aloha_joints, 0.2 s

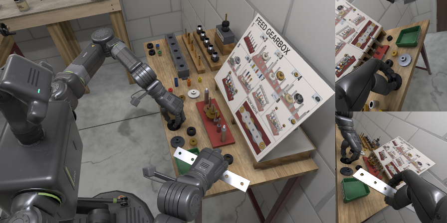R joints 106 59 -82 118 -96 43 -162, 508 -107 138, 25 28 -93, 62 69 37, 26, tips 15 25 124, 24 66 125, 6 67 124, -10 43 56, -22 42 51. L joints 106 64 -93 129 74 -59 36, 438 171 24, 0 0 -100, -82 57 0, 10, tips 16 -33 124, 24 -57 125, 6 -60 125, -10 -43 56, -22 -42 51. Torso joints 186. Base. Camera 404 -448 782, 2 67 -74, 98 -14 -10
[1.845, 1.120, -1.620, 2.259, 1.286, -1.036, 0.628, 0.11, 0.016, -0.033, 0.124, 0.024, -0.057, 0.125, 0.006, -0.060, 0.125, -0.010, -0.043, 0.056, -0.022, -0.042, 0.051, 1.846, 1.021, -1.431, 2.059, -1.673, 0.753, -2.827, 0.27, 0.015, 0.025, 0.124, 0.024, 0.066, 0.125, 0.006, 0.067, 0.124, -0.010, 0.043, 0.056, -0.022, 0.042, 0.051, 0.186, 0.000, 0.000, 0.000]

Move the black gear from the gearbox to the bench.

[1.844, 1.121, -1.620, 2.260, 1.285, -1.035, 0.628, 0.00, 0.016, -0.042, 0.121, 0.023, -0.054, 0.124, 0.006, -0.055, 0.123, -0.010, -0.043, 0.056, -0.021, -0.042, 0.051, 1.847, 1.022, -1.431, 2.059, -1.673, 0.754, -2.827, 0.12, 0.018, 0.050, 0.116, 0.023, 0.054, 0.123, 0.006, 0.056, 0.120, -0.010, 0.043, 0.056, -0.021, 0.042, 0.051, 0.186, 0.000, 0.000, 0.000]
